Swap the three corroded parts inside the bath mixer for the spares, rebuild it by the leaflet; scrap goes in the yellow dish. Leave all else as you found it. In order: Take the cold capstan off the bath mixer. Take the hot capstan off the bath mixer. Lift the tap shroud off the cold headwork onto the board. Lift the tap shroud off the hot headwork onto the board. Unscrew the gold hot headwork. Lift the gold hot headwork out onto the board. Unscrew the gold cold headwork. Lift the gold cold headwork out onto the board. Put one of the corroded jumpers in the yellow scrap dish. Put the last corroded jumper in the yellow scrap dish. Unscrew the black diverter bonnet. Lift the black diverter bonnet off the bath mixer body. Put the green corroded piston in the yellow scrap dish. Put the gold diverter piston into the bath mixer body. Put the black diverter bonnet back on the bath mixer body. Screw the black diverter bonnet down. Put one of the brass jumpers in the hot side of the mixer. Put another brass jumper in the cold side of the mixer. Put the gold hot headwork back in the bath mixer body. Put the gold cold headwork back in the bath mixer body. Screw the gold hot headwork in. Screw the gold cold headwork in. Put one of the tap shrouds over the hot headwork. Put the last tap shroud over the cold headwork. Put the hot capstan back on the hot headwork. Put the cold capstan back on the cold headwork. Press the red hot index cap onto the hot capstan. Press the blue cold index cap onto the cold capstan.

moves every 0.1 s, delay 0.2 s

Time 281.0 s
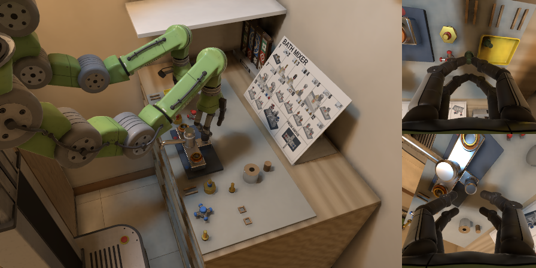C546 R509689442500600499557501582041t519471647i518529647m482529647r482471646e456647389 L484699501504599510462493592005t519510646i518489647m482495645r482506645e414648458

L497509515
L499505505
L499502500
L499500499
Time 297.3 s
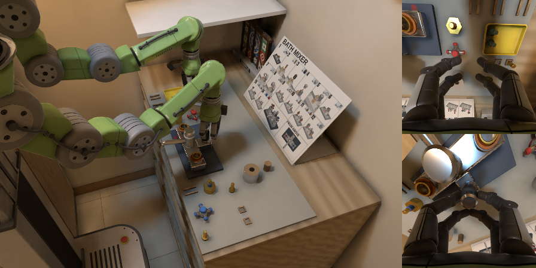C546 R510701445500600500506500600024t518481646i518521646m482506642r482495642e456647390 L492693497500600500467500595027t519522646i518478647m482479646r482521646e423640462

R495498507500443500500t500507498i500489497m500501501r500499501
R493498506500443500500t500505499i500491498m500503502r500497502
R493499503501446500500t500503499i500496499m500501500r500499500
R493499502501452500500t500501500i500499500m500499499r500501499
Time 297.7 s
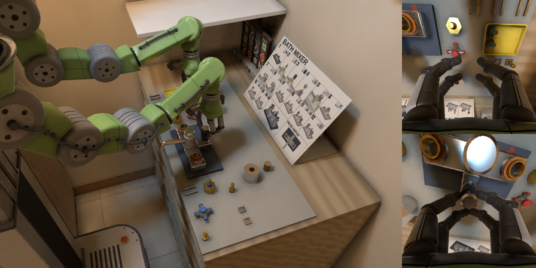C546 R509701448500600500430500571025t518480647i518521646m482508644r482493643e456645392 L492693497500600500467500595027t519522646i518478647m482479646r482521646e423640462

R494499500500466500500t500500499i500501500m500499499r500501499
R496499499500484500500t500499500i500501500m500501500r500499500
Rt500498500i500502500m500502500r500498500
Rt500498500i500503500m500503500r500497500
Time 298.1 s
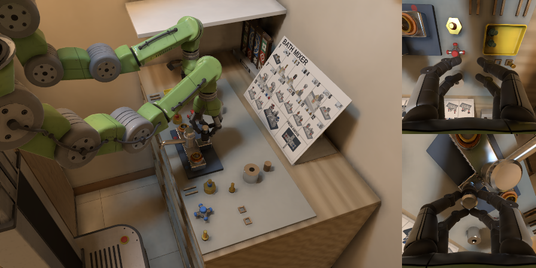C546 R506701449500600500404500528029t519478647i518523647m482508643r482493643e455645392 L492693496500600500467500595027t519522646i518478647m482479646r482521646e423640462

Rt500492500i500507500m500514502r500486502
Rt500494500i500505500m500515503r500484503
R500499498500502500500t500497500i500502500m500513503r500486503
R501499498500508500500i500499500m500508502r500491502
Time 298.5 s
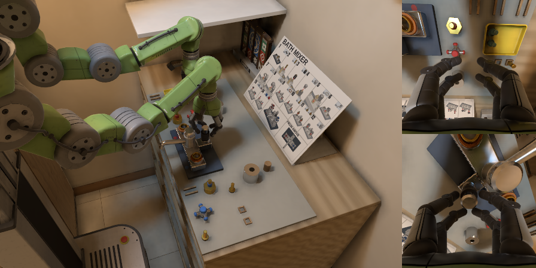C546 R506701449500600500404500528040t519472647i518529647m482519645r482482645e455645392 L492693497500600500467500595027t519522646i518478647m482479646r482521646e423640462

R502499497500522500500
R504499495500536500500
R505500494500547500500 L500500499
R505500493500554500500m500501500
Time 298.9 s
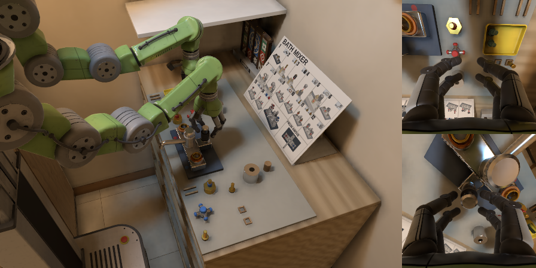C546 R508701448500600500422500562040t519472647i518528647m482526647r482473647e455645392 L492693497500600500467500595027t519522646i518478647m482479646r482521646e423640462

R504499491500557500500
R503498490500557499500t500504500i500496500m500496500r500503500
R500499490500557500500t500506500i500494500m500494500r500505500
R498500490500556500500i500494500
